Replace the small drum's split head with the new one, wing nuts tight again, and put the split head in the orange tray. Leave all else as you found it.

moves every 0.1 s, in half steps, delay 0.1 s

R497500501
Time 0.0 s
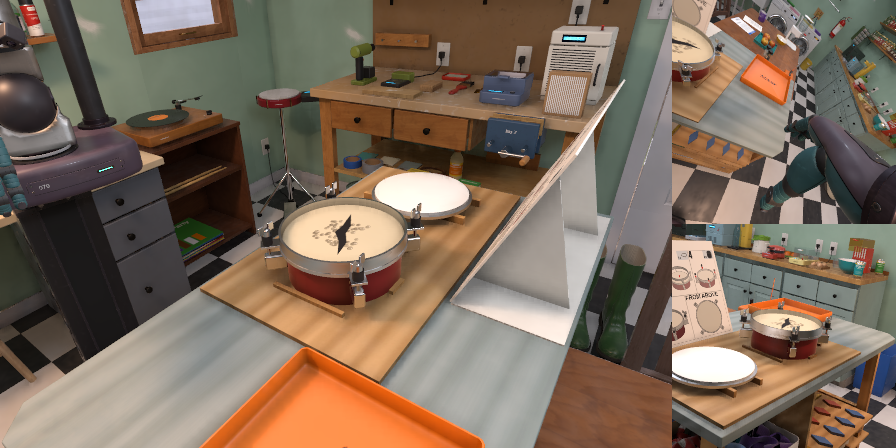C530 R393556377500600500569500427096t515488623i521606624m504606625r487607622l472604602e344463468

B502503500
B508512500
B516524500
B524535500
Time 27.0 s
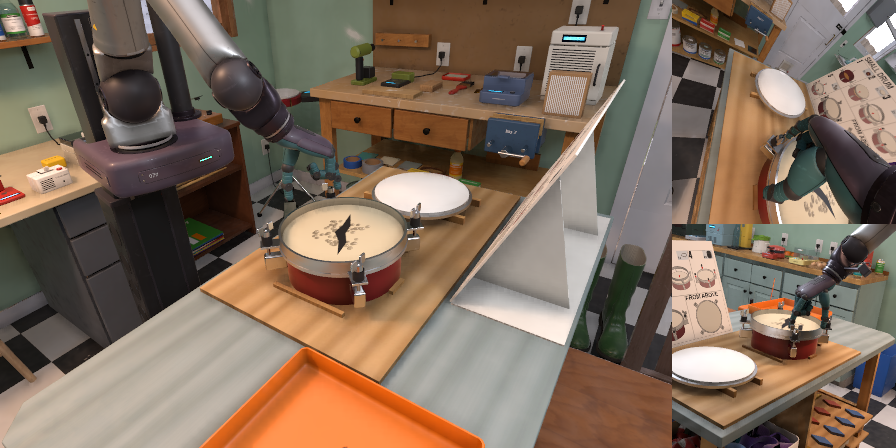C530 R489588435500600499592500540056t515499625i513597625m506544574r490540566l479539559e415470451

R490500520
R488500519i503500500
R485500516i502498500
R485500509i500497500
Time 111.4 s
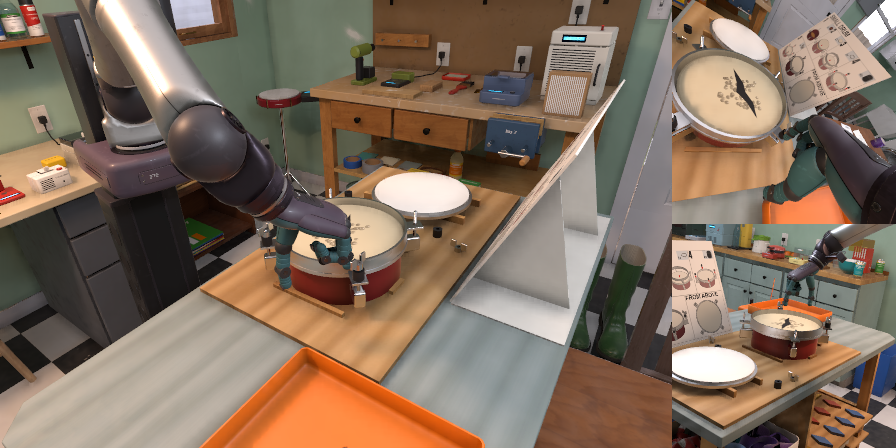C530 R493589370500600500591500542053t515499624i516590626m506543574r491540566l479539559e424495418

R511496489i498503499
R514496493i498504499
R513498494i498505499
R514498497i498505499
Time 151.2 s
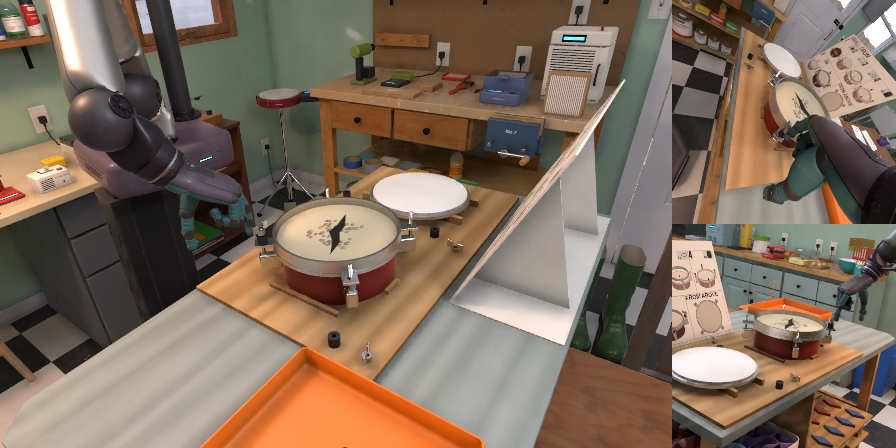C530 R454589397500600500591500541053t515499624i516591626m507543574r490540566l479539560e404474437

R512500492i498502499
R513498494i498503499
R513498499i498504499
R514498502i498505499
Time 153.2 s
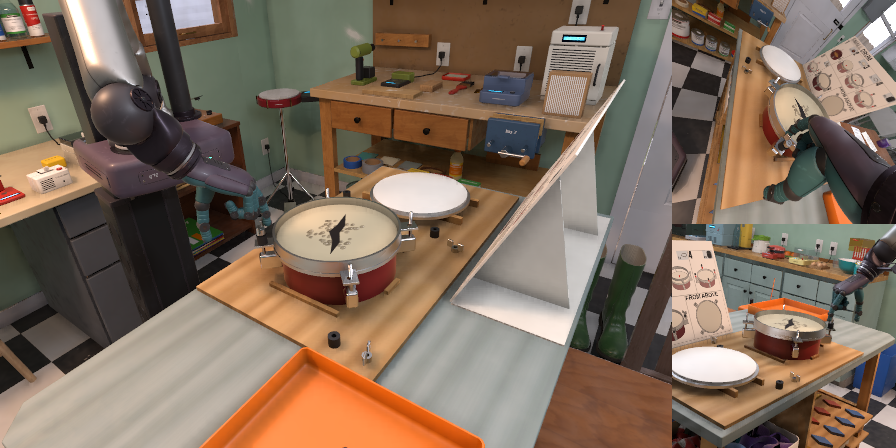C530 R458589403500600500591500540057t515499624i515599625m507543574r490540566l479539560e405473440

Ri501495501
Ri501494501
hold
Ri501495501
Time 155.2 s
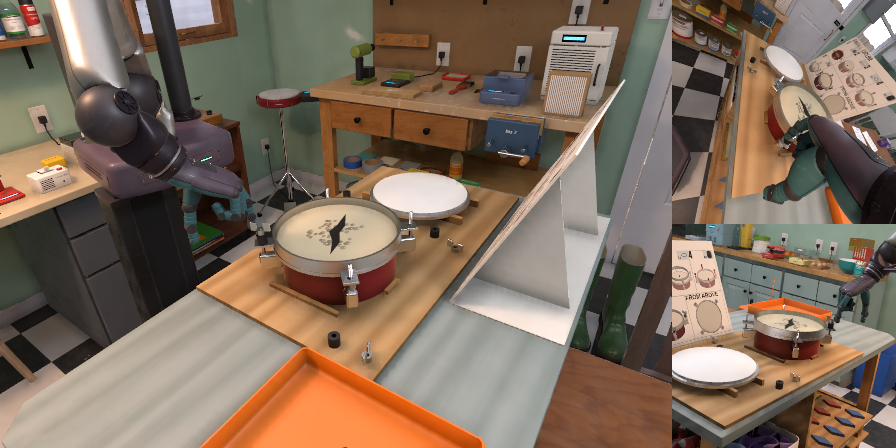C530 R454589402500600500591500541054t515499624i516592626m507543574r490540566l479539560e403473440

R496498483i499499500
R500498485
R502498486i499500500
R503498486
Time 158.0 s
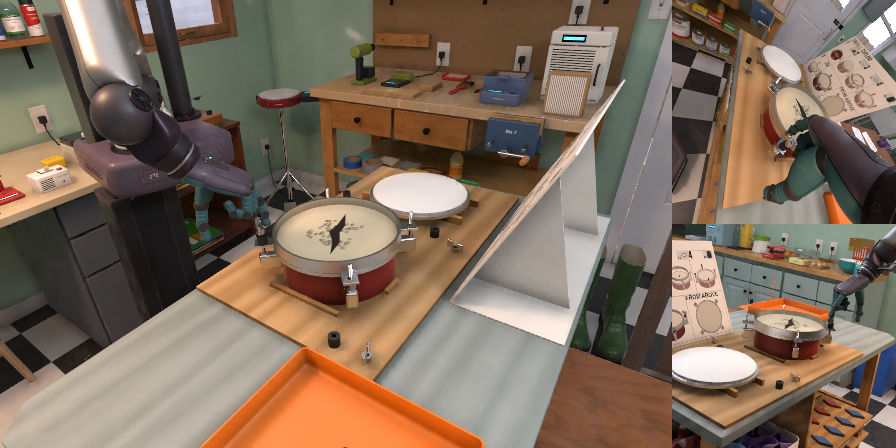C530 R458589403500600500591500541057t515499624i515598625m507543574r490540566l479539560e404473440

R481498503i501495501
R482498501i500494501
R484498498
R485498494i500494501
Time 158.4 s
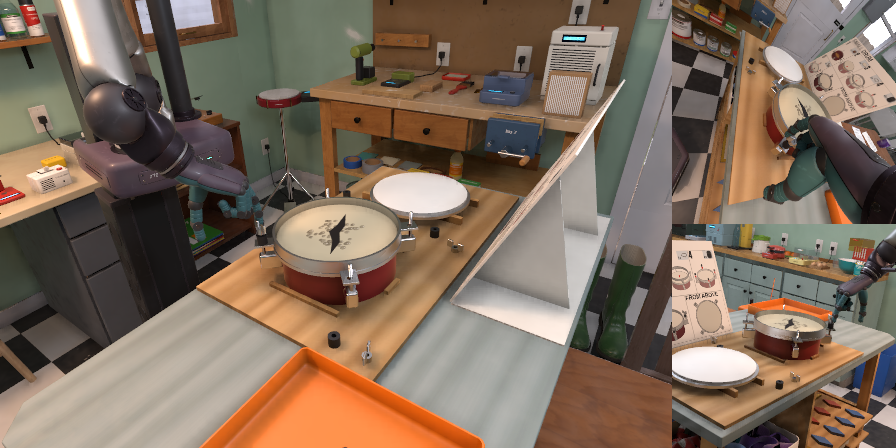C530 R455589403500600500591500541056t515499624i516596625m507543574r490540566l479539560e403472441

R487500490
R487500488i500494500
R491500485
R493498484
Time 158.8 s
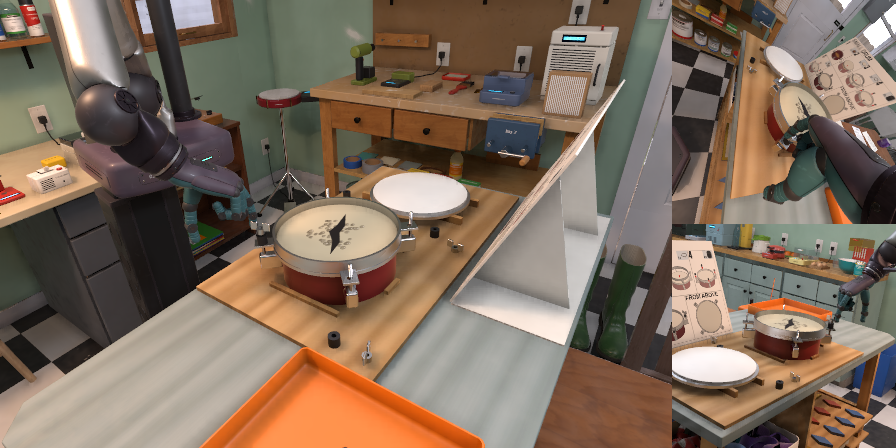C530 R454589402500600500591500541054t515499624i516594625m507543574r490540566l479539560e403473440

R496498483i499497500
R497498486
R499498487i498498501
R503498486i498499501
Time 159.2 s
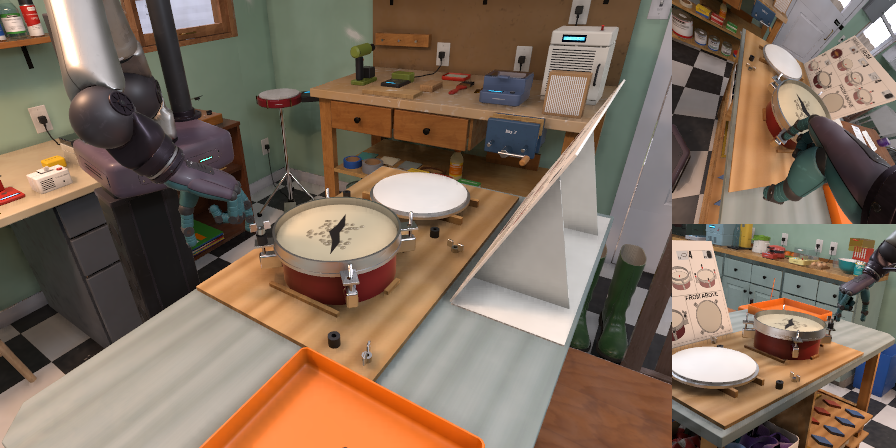C530 R453589399500600500591500541054t515499624i516592625m507543574r490540566l479539560e403473439

R505498487
R507498488i498499500
R509498489i498500499
R511498489
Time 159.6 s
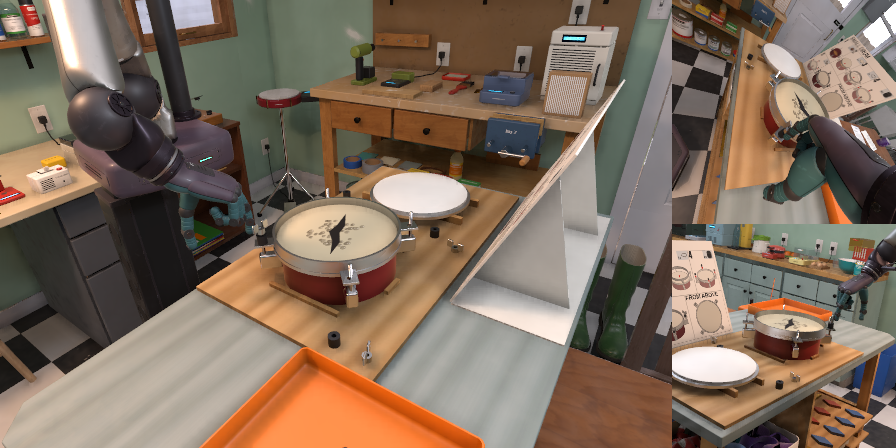C530 R454589397500600500591500541053t515499624i516591626m507543574r490540566l479539560e403474438

R514498493i497503499
R514500497
R515500500i498505499
R516500504i499505499
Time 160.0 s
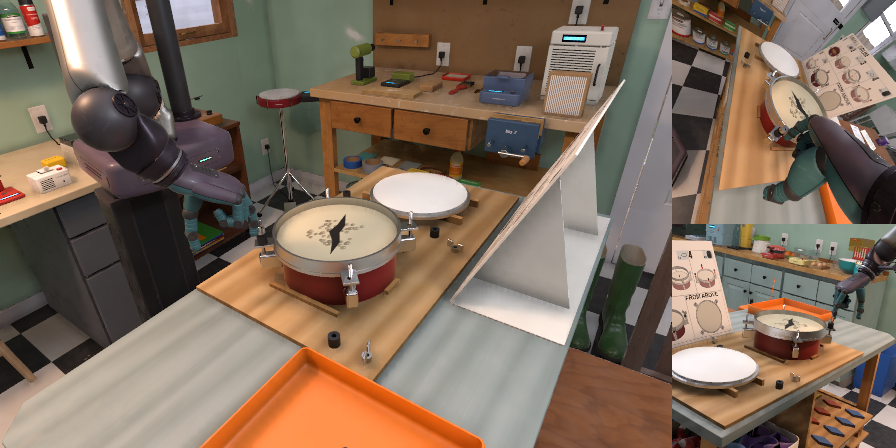C530 R456589396500600500591500541053t515499624i514591626m507543574r490540566l479539560e404475436

R515498506i499505499
R513498510i499506499
R513498512i500506499e510498506
R513498516i500507499
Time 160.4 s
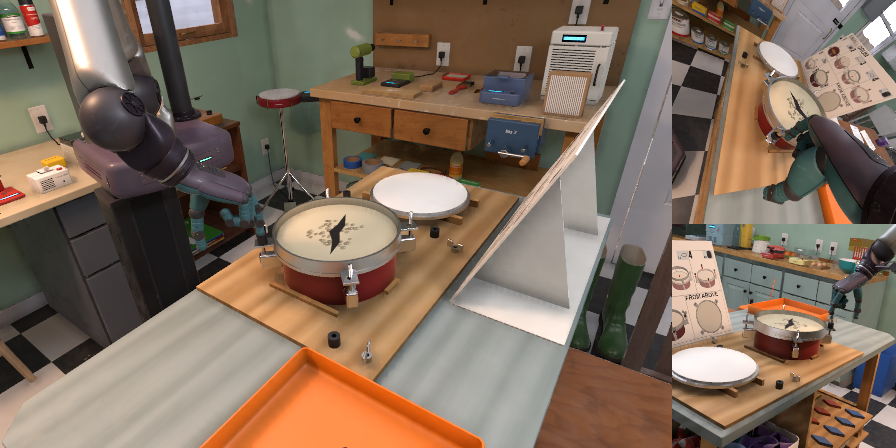C530 R458589396500600500591500541053t515499624i513592625m507543574r490540566l479539560e405475436

R510498519i501507499
R506498522
R500500522i502505499
R498500521
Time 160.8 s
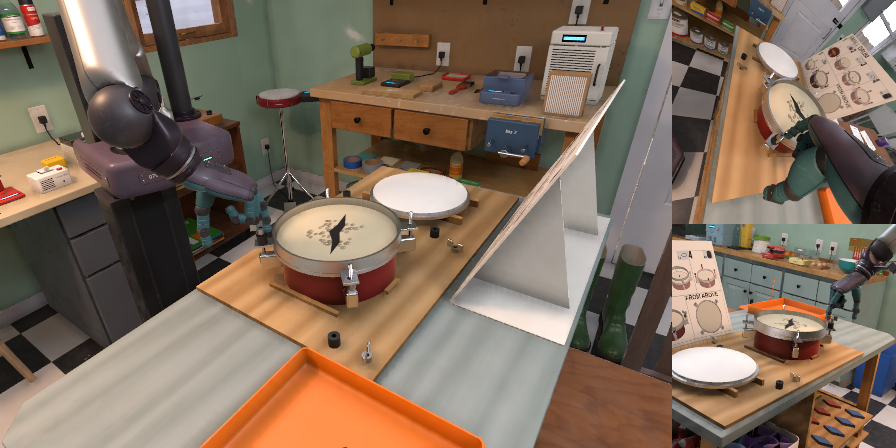C530 R460588398500600500591500540055t515499624i513595625m507543574r490540566l479539560e406474438

R496500520
R494498519i503502500
R490498520i503500501
R487500516
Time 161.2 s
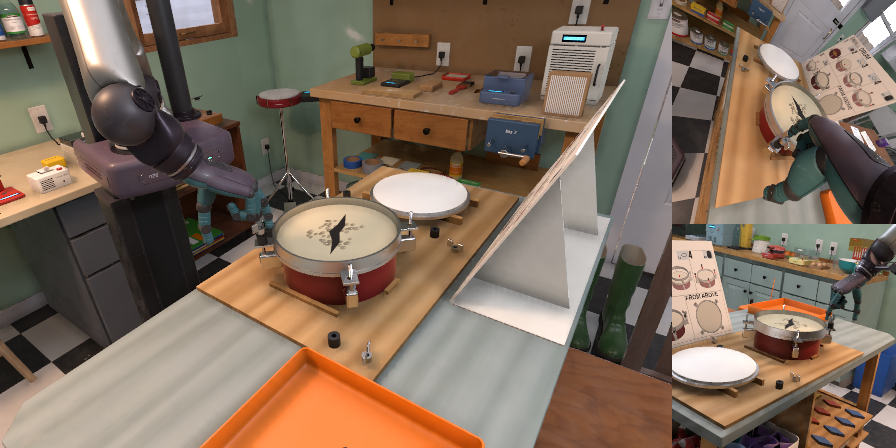C530 R460588401500600499591500540057t515499624i514599624m507543574r490540566l479539560e406473439

R486500514i500497501
R487498510i499497500
R485498509i499497500
R488498508
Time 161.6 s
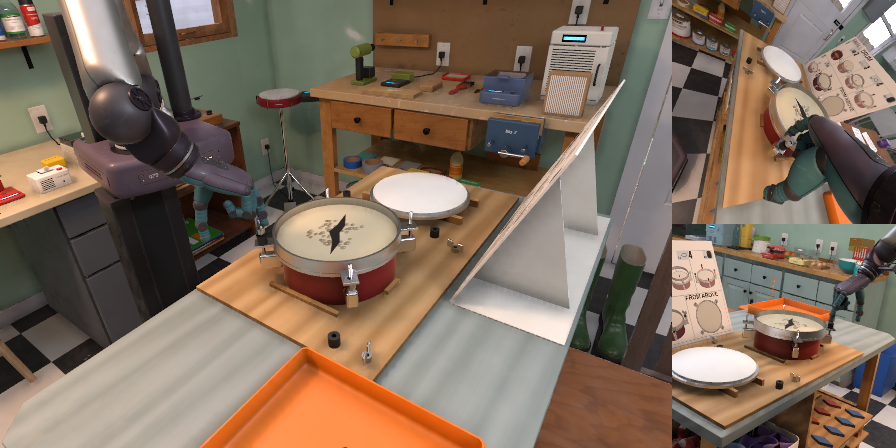C530 R458589403500600500591500541055t515499624i516595625m507543574r490540566l479539560e405473440

R491498505
hold
hold
hold
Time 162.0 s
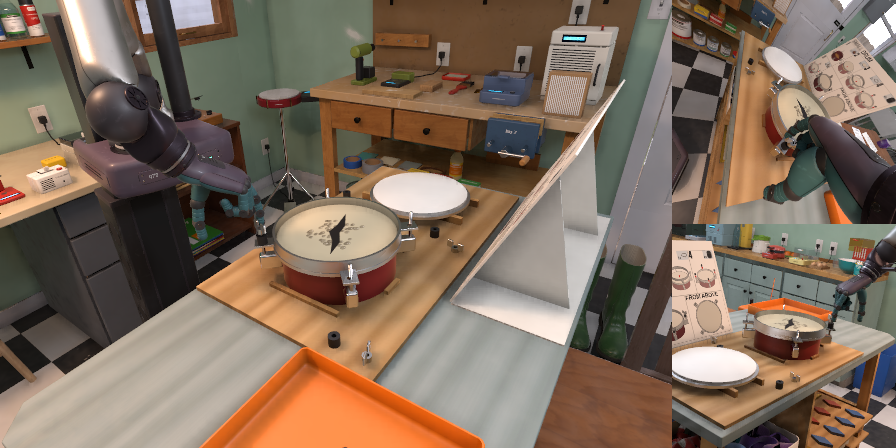C530 R457588403500600500591500541055t515499624i515595625m507543574r490540566l479539560e404472441

R515496506
R535490510
R550484509
R553482508
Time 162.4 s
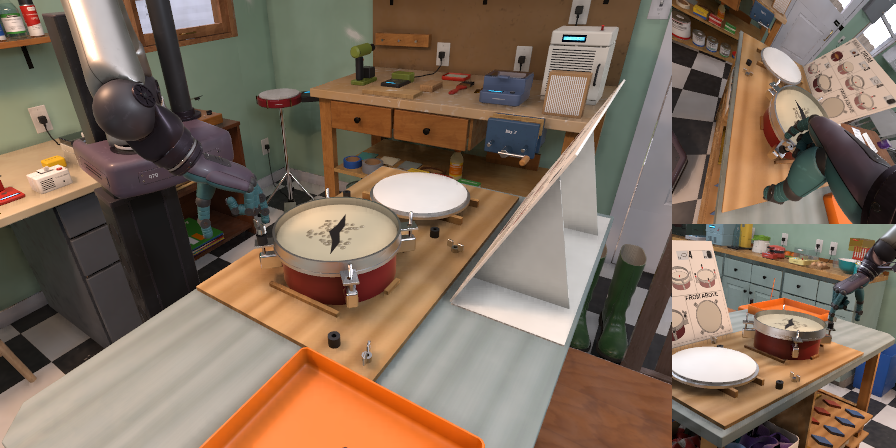C530 R460588404500600500591500541055t515499624i515595625m507543574r490540566l479539560e405472441

R543482505
R532486502
R519490501
hold
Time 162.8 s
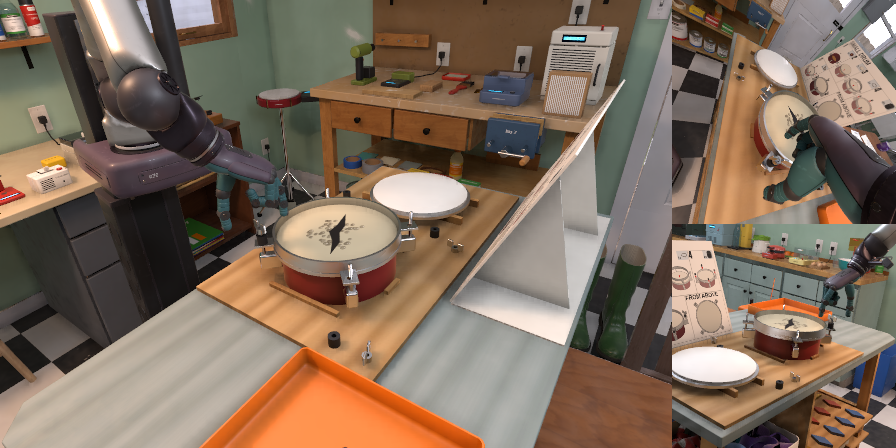C530 R467585405500600500591500541055t515499624i515595625m507543574r490540566l479539560e407472442

hold
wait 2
Rt500499500i501502500m499500504
Rt500495500i503505500m499505523
Rt500492499i506509499m498529544
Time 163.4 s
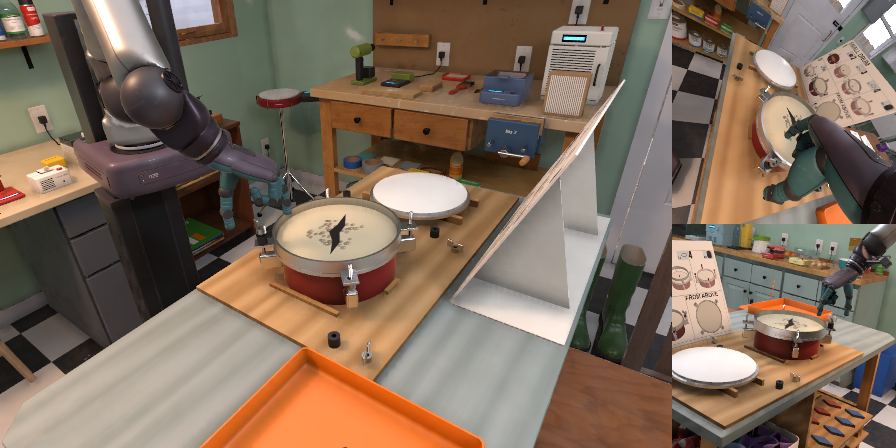C530 R468585405500600500591500541056t515498624i516596625m506543577r490540566l479539560e408472442

Rt500491499i507509499m499552544
Rt500493499m500551526
Rm503536507
Rm502517500
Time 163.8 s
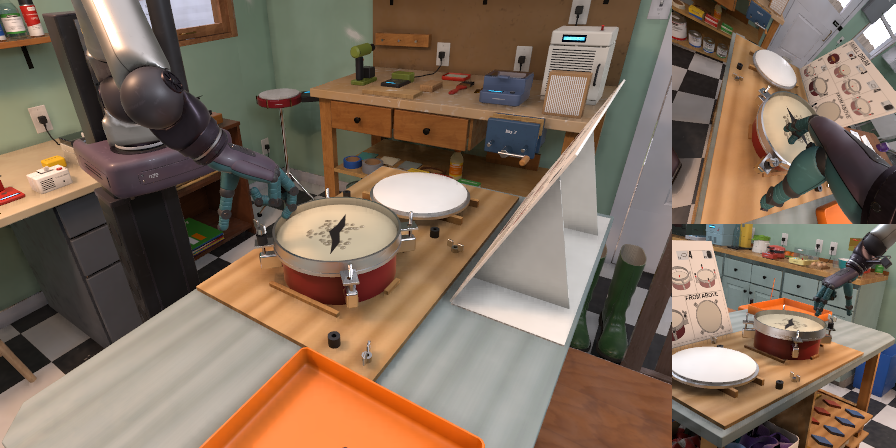C530 R468585405500600500591500541096t515488623i523606624m505595626r490540566l479539560e408472442

hold
hold
R497496501500486500500t500510501i500495501m500494500
R498494499500472500500t500516501i500488501m500488500
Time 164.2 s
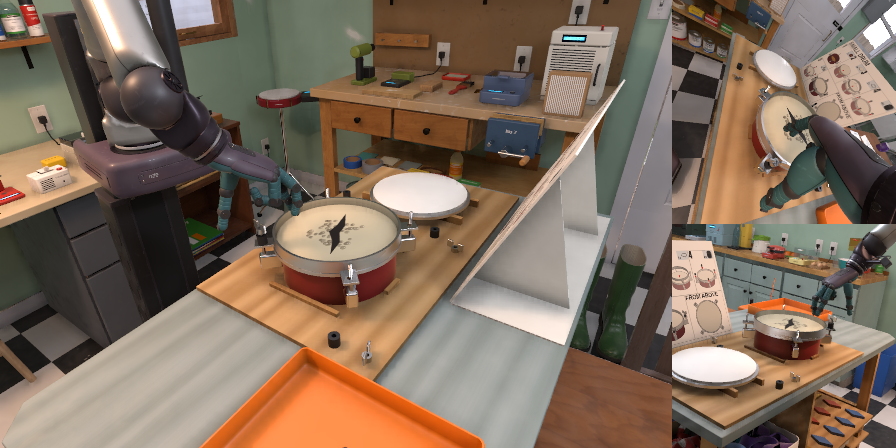C530 R468585405500600500591500541096t515488623i523606624m506606625r490540566l479539560e408472442

R498494499500464500500t500515501i500487501m500488500
R498494499500466500500t500512500i500489500m500488500
R497502501500476500500i500490500m500489500
R497510501t500506500i500499500m500498500
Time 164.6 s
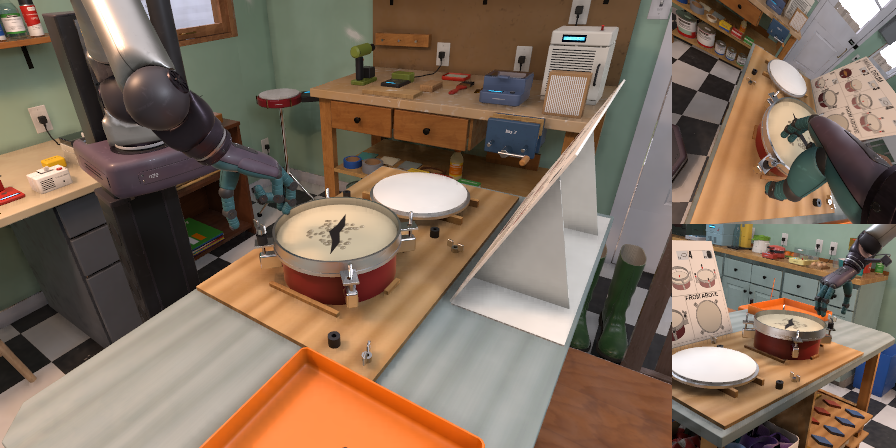C530 R468584405500600500582500557069t515506624i523590626m506590625r490540566l479539560e409474439

R497514501t501511500i500497500m500497500r500500498l500500498
R497516501t500511500i500491500m500490500r500500501l500499500
R497514501t500511500i500489500m500488500r500500501l500500501
R497512501t500509500i500489500m500488500l500500501
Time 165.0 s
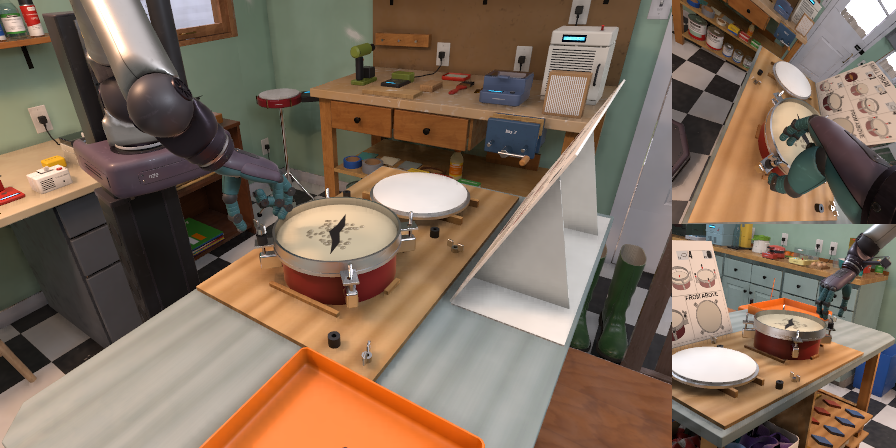C530 R468586405500600500580500560049t515518624i523582626m506581626r490540566l479539559e409475437

Rt500507500i500488500m500488500
Rt500501499i500498499m500498499r500500499
Rt500508498i500495499m500495498r500500497l500500498
Rt500502500i500495500m500495500r500499500l501500500
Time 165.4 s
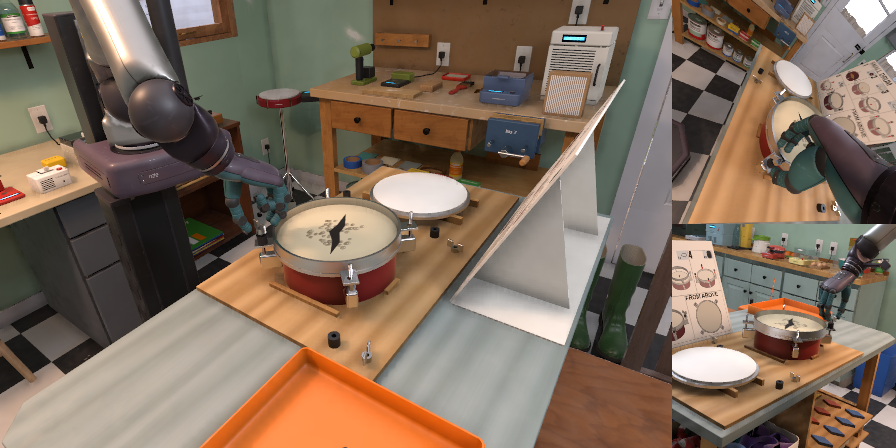C530 R468588405500600500580500560032t515524624i523572625m506571625r490540566l478539560e410476436

Rt500501501i500496501m500496501r500500501
Rt500500501i500496500m500497501l500500501
Rt500503501i500494500m500495500
Rt500504500
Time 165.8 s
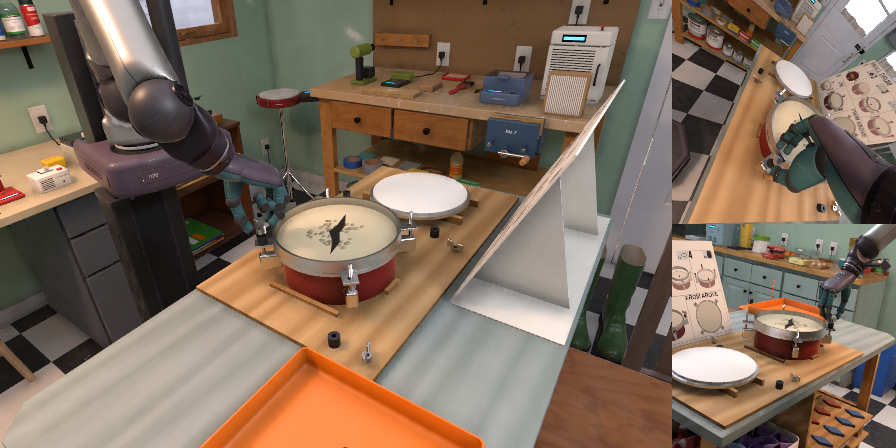C530 R468588405500600500580500560024t515527624i523567625m506566625r490540566l479539560e410476436

Rt500504500i500495500m500495500
Rt500505500i500494500m500495500
Ri500494500m500495500
Rt500505500i500494500m500495500
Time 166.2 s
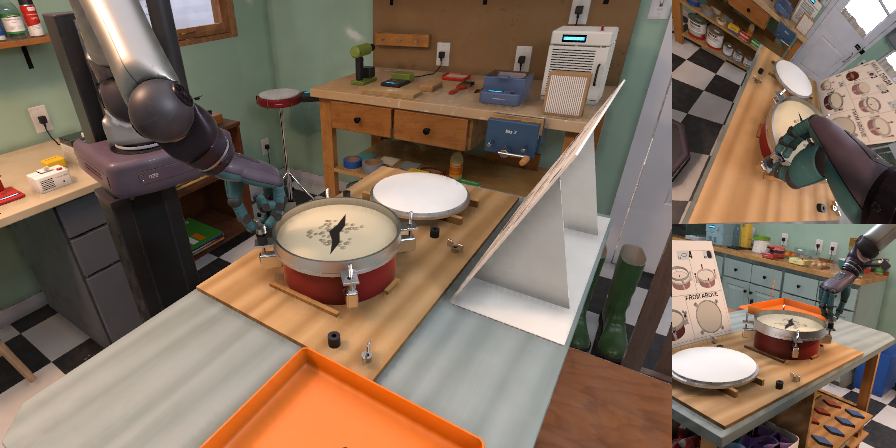C530 R468588405500600500580500560011t515533625i523559626m506559625r490540566l478539560e410476436

Rt500505500i500494500m500495500
Rt500505500i500494500m500495500
Rt500502500i500497500m500499500
Rt500506498i499497498m500497498r500500499l501500499
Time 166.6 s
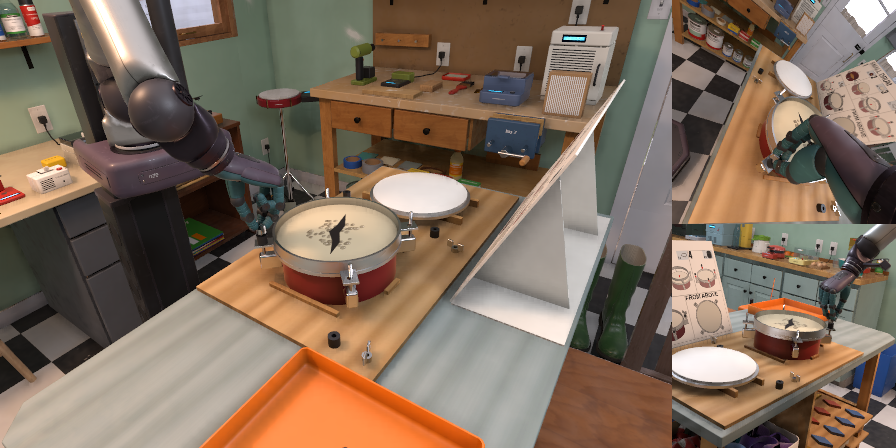C530 R468587405500600500580500560002t515537625i524553627m506554626r490540566l478539560e410476436

Rt500508496i499496497m500496497r500500497l501500497
Rt501511496i499494497m499493497
R497496501t501511496r500500497l501500497
R497492501t501510497r500500497l501500497
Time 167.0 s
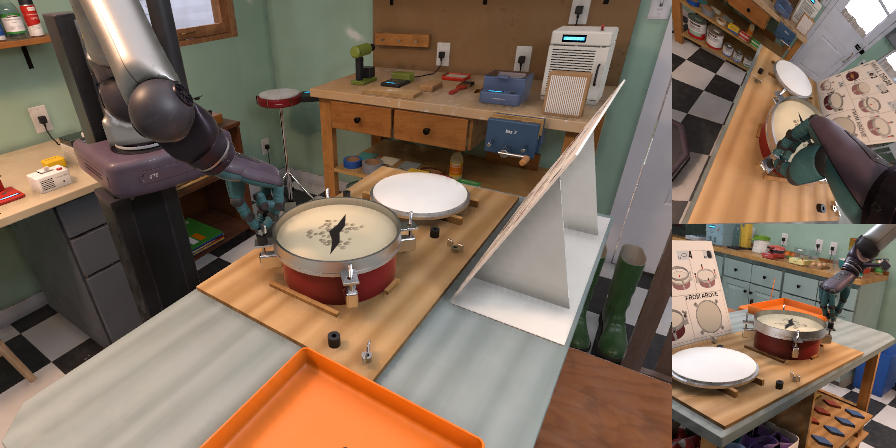C530 R468588405500600500580500560000t515538624i524552625m506554625r490540563l479539557e410476436

R497488501
R496486500r500500497l500500498
R497482501i498494498r500501497l500500498
R497478501
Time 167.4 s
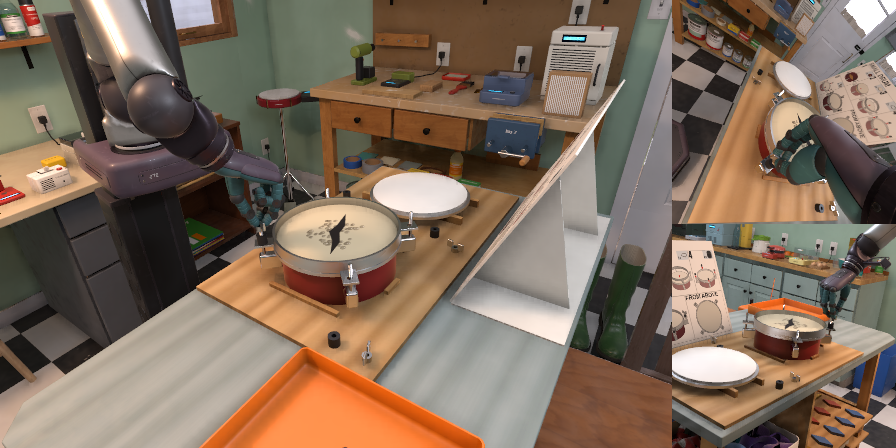C530 R468586405500600500580500560000t514539624i524552625m506553626r490540560l479539554e409475437

R497476501
R497476501t502510497r500501498l500501499
hold
R499490502
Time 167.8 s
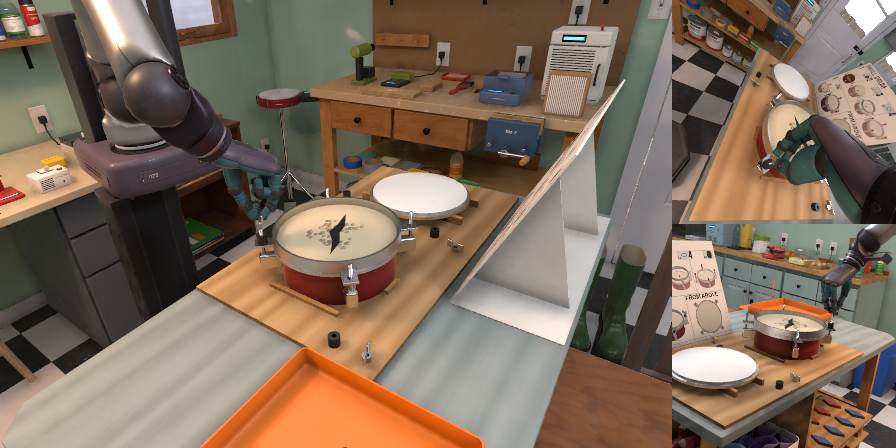C530 R468582405500600500580500560000t514539624i524552625m506553625r490541558l479540552e409474439

Rr499501499l500501499
hold
hold
R477500499500514500500
R454502497500528500500
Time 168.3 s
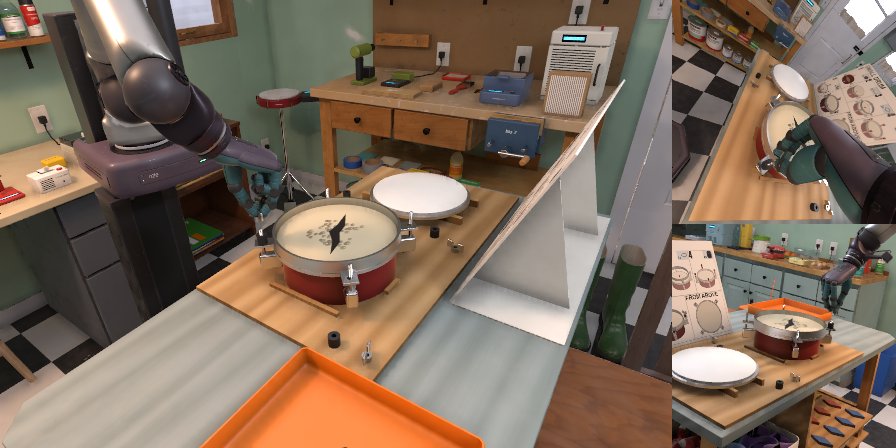C530 R468582405500600500580500560000t514539624i524552625m506553625r490542556l478541551e408474440

R434502493500542500500
R428504492500546500500
R429508493500548500500
R436516494500548500500
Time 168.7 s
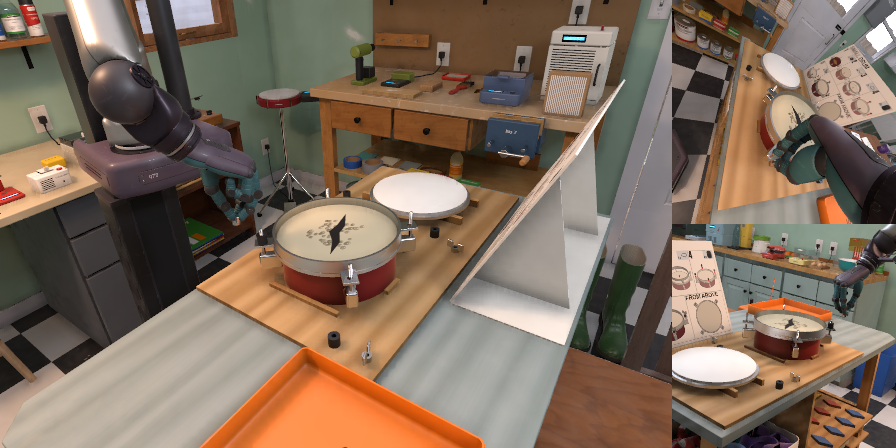C530 R458582403500600500591500540000t514539624i524552625m506553625r489542556l478541551e404471444

R442526494500542500500t503509497i498493498r500501499l500501499
R450540495500536500500
R458570496
R469598496500512500500e503532428
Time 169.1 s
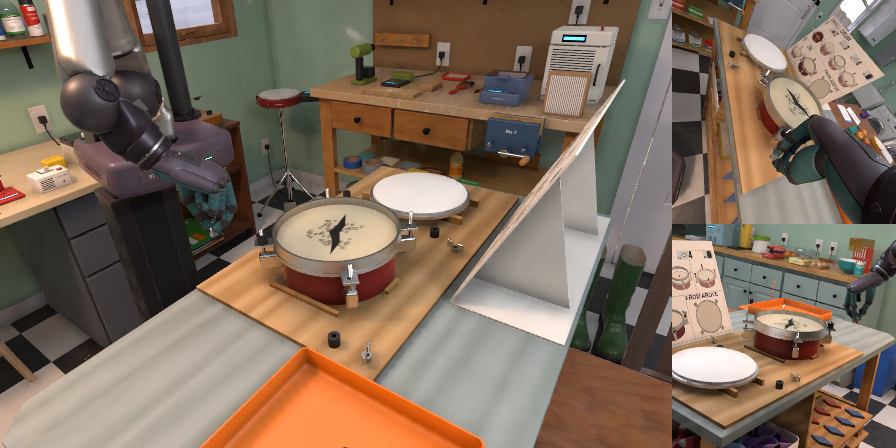C530 R449587402500600500598500517000t515539624i524552626m506552625r490543556l478542551e400469447

R481606499
R490596503
R497572503t503512497i498492497m500494497
R499550504t503513496
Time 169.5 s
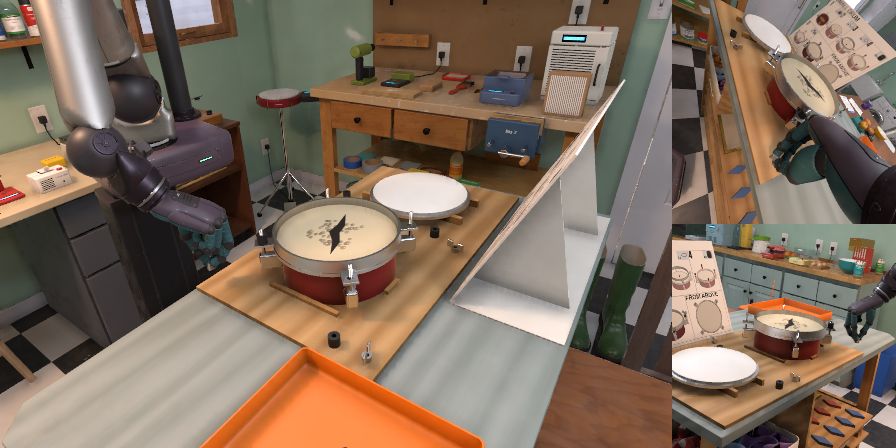C530 R446604402500600501599500514000t515539624i524552626m506552625r490543556l478542550e401475435

R499534502t503510497i499494497m500495497
R499526502
R500516500t503509497
hold
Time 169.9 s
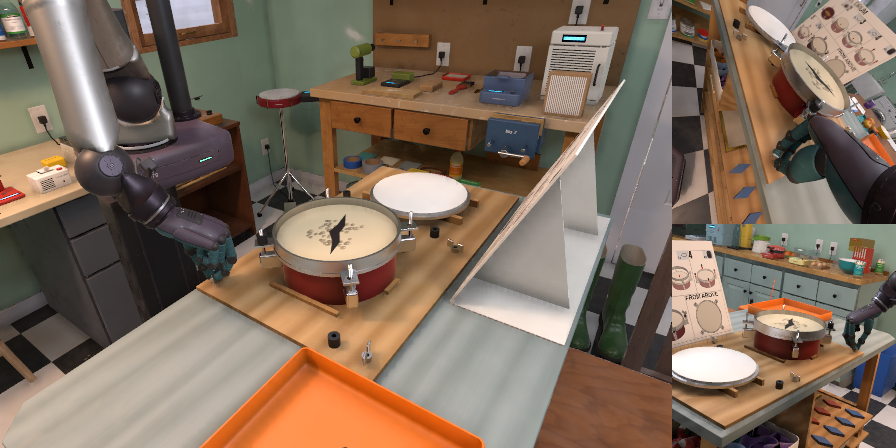C530 R446610402500600500599500514000t515539624i524552625m506553625r490543556l478542550e401479428

hold
Rt502512496i497492497m499494497
Rt502513495
Rt502514495m499493497
R500500500
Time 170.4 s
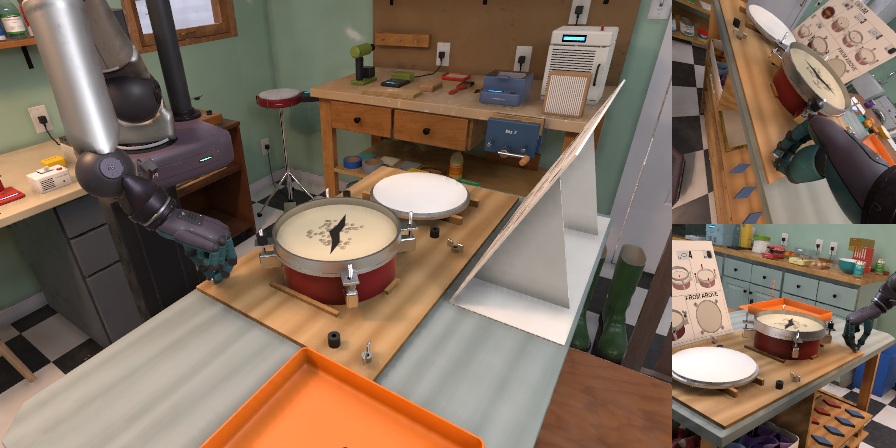C530 R446611402500600500599500514000t516540624i523552625m506552625r490543556l478542550e401480428

Ri498491497
Rm500494497
hold
hold
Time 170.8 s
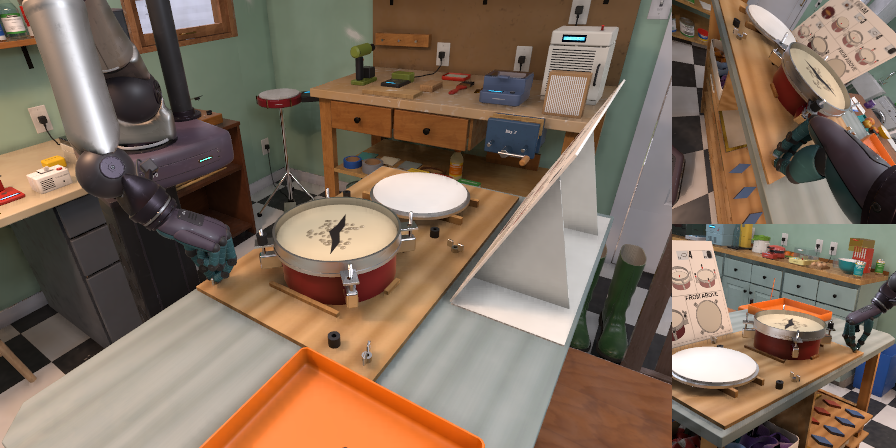C530 R446611402500600500599500514000t516539624i523551626m506551625r490543556l478542550e401480428

R499500502
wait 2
Rt501510497i499494498m500496498
Rt500503499i500498499m500499499
Rt500499500i500501500m500501500
Rt500497500i500503500m500504500
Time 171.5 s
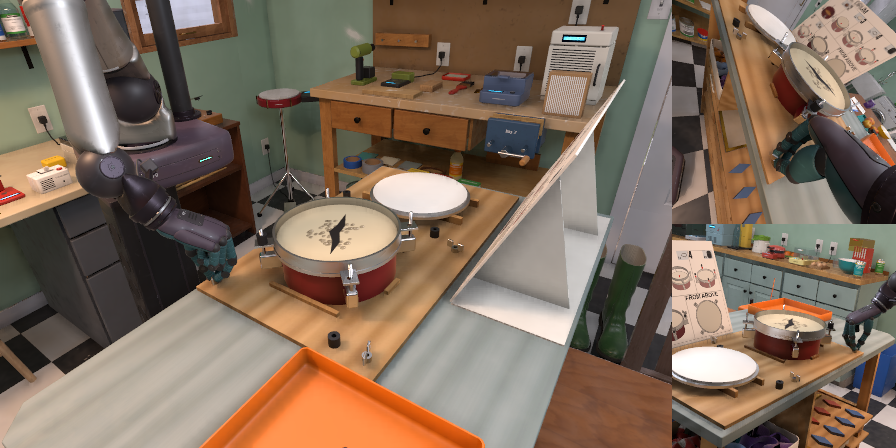C530 R446610402500600500599500514000t516539624i524552626m506552625r490543556l478542550e401480428

Rt500495500i499506500m500507500
Rt500485500i500518500m500514500r500499502l500499501
Rt500483500i500513500r500498506l501498505
Rt499484500r500499505l501497505
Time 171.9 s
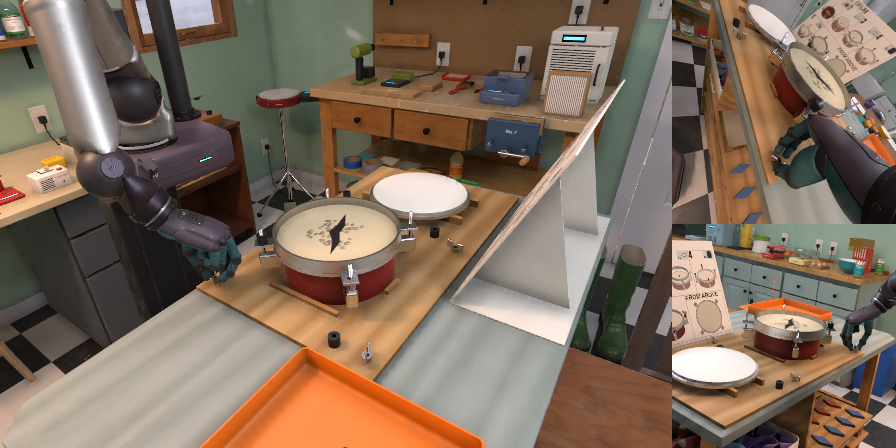C530 R446611402500600500599500514018t516530624i523563626m506562625r490542557l478541551e401480428

Rt499498500r500497504l501499506
Rt500504500r500499505
R497496503m500501500r500500502l500500502
R497480503t500503500r500500502l500500502
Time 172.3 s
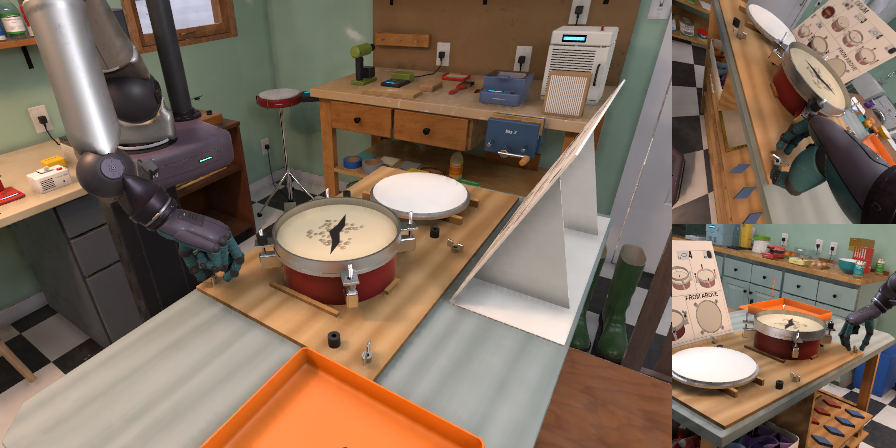C530 R446611402500600500599500514028t515524624i524567626m506567625r490540564l478539558e401480428

R497458503r500500502
R499426502
R499402502l501500501
R504388501
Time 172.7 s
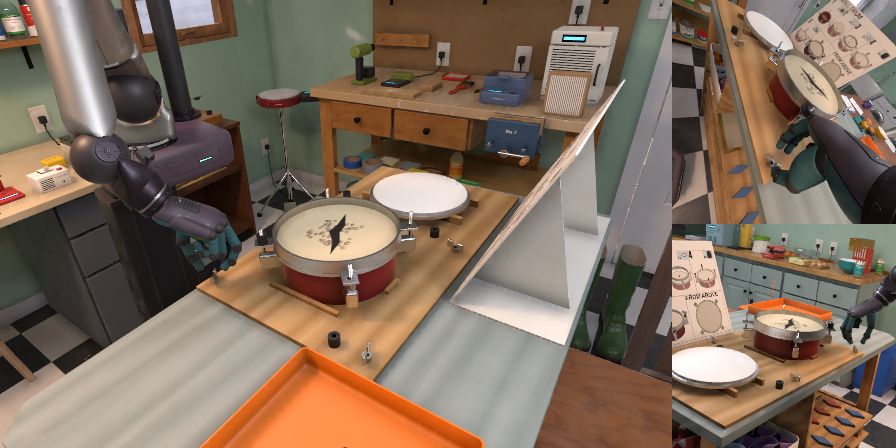C530 R446603402500600500599500514027t515526624i524567626m506567625r490540566l478539559e401477433

R508394501500502500500
R514418503500512500500
R517446505500522500500
R517470505502534501500
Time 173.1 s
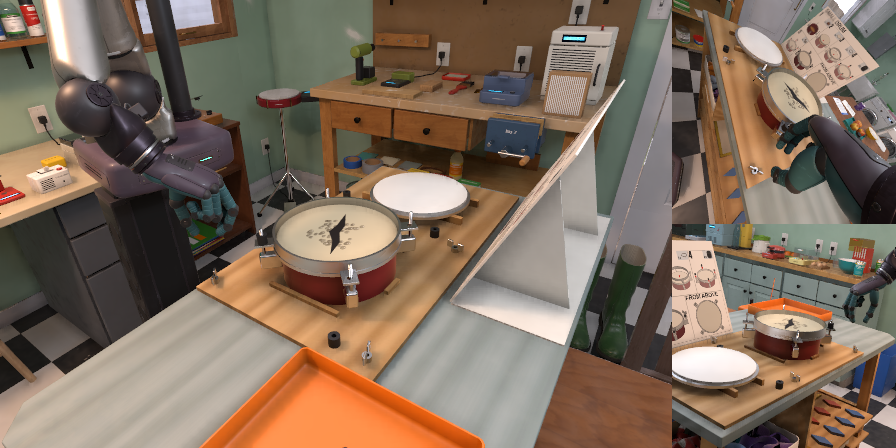C530 R447587402500600500599500511027t515526624i524567626m506568625r490540566l479539560e400469448

R516482502500542500500m500501500
R514488502500548500500
R514490502500550500500t500499500i500501499
R514492502500550500500
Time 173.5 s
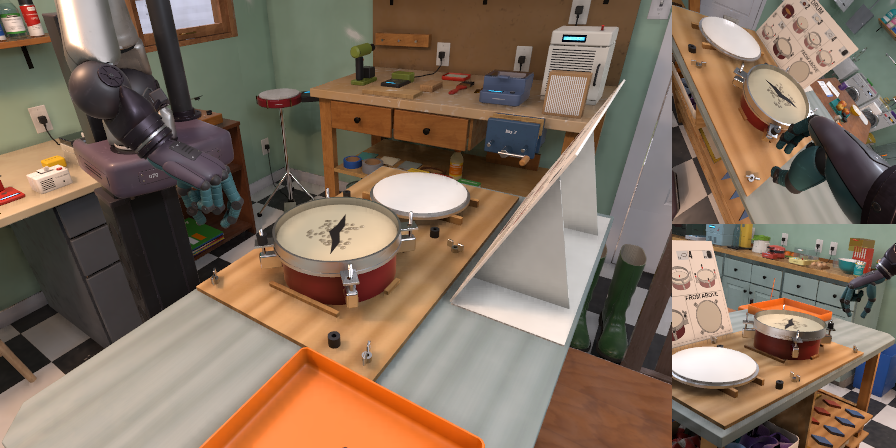C530 R450584402500600500599500487027t515526624i524567626m506568625r490540566l479539560e400467455

R516494502500548500500i500501500
R518496503500548500500
R520496504498548499500i500501500m500501500
R522496504498550499500
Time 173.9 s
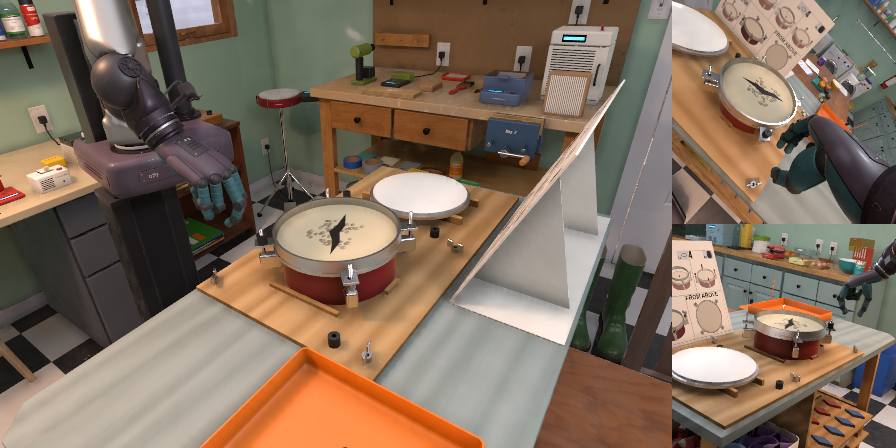C530 R454583403500600501592501460029t515525624i524568625m506568625r490540566l479539560e400465461

R521496506498550499500t500499500i500501500
R519498506500548500500
R519498506500546500500
R516500502500538500500
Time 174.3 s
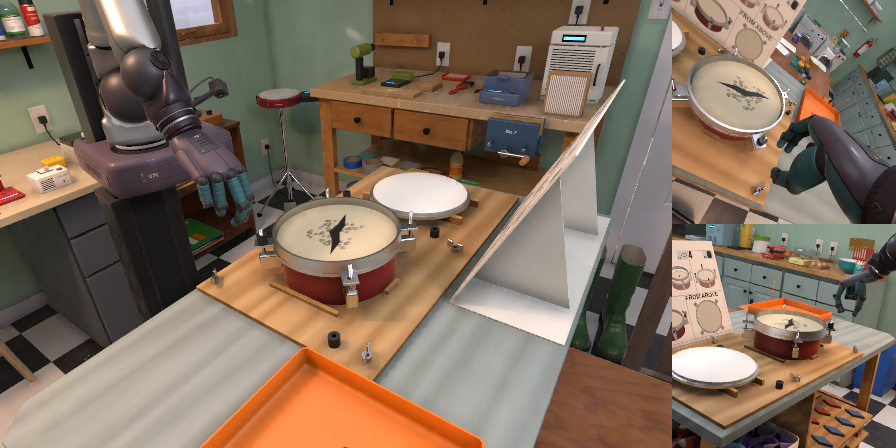C530 R457583404500600501577500436030t515524624i524570625m506569625r490540566l479539560e401464466

R516498502498532499500
R513498501500526500500
R510498502500524500500m500501500
R510500502500524500500
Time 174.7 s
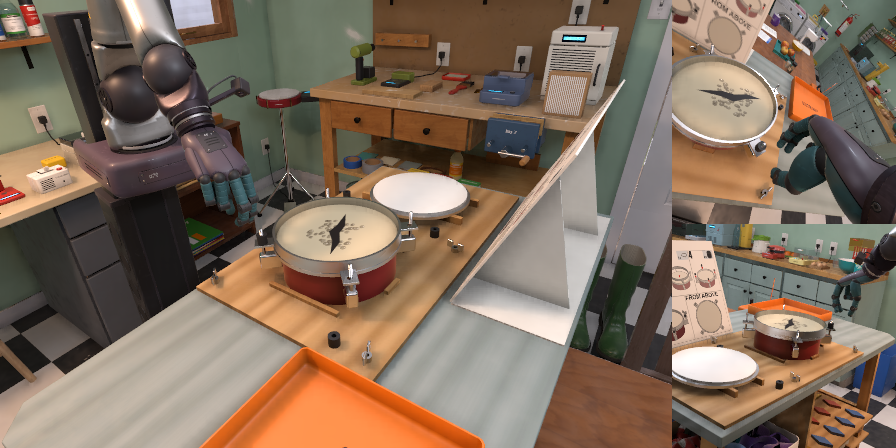C530 R460583404500600500563501423030t515524624i524570625m506569625r490540566l479539560e405464470

R512500503500524500500e550506537
R513500501500526500500e555510541
R513500501500528500500t500499500i500501500e559514547
R513500501500534500500e578522564
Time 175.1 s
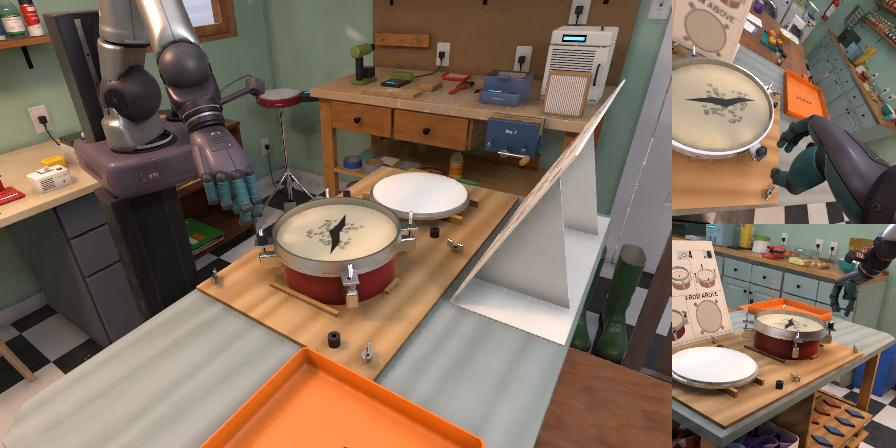C530 R462583404500600501552501415031t515524624i524570625m506570625r490540566l479539560e413465476

R516500502498540499500e595534579
R519500501498546499500e605546592
R518504503498548499500
R516514502498540499500
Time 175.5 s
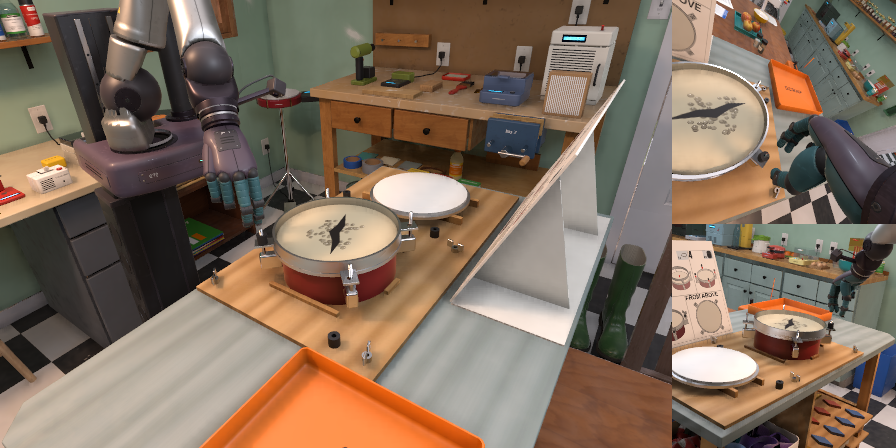C530 R465583404500600501531501405032t515523624i524570625m506570625r490540566l479539560e427470487

R514526503498530499500
R510540502500518500500
R504548501
R500544500
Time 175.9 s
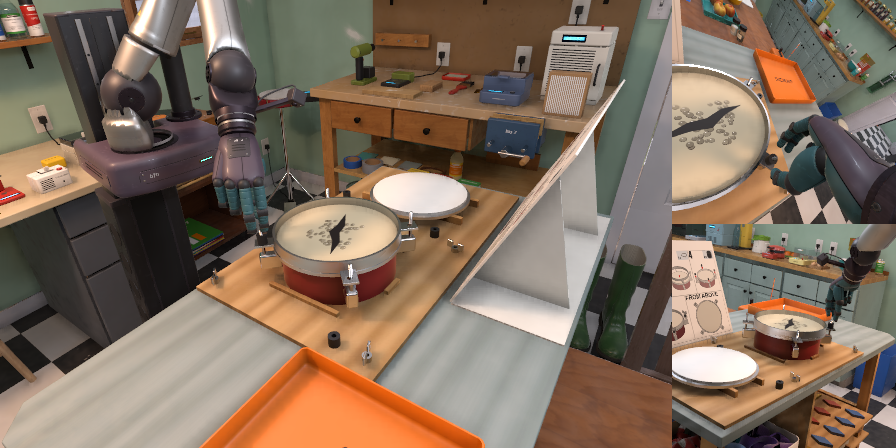C530 R468588405500600500514500401032t515523624i524571625m506570625r490540566l479539560e441479497

R496538500
hold
R496512500
hold
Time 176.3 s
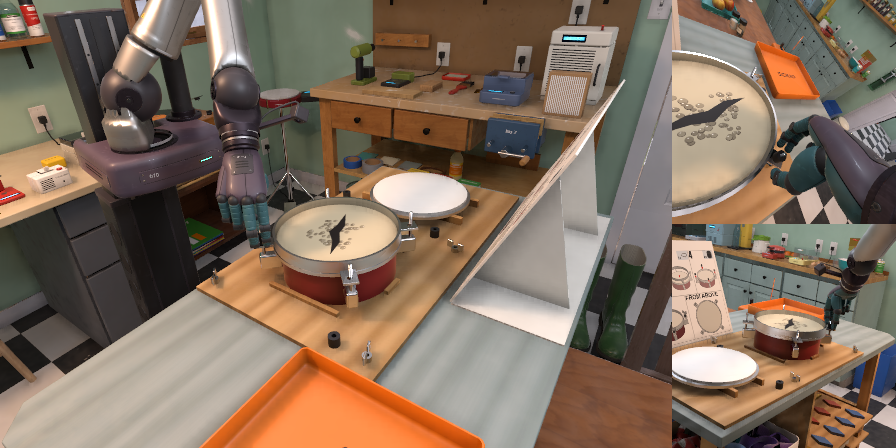C530 R468594405500600500514500401032t515523624i524571625m506570625r490540566l479539560e445481494

R497500501t500504500i500495500m500496500
Rt500512500i500488500m500489500
Ri500488500m500489500
Rt500501500i500499500m500499500
